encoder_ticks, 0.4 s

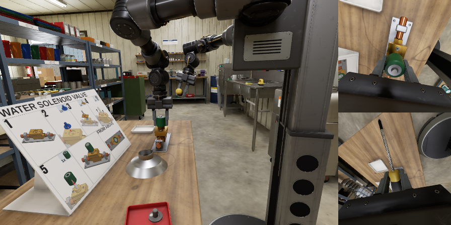R joints 88 56 -102 139 -60 -23 -107, 406 -243 195, 26 30 -92, -96 0 -28, 27. L joints 91 -3 -120 98 -59 -3 113, 436 12 96, 0 -1 -100, -97 -24 0, 44. Torso joints 804. Camera 138 759 336, 31 -92 -23, -95 -32 -3
3053,2690,884,3630,1362,1789,831,27,3083,2017,679,3160,1371,2011,3334,44,804

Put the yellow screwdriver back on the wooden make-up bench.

3053,2690,884,3630,1361,1789,832,0,3085,2018,680,3162,1370,2012,3334,68,804
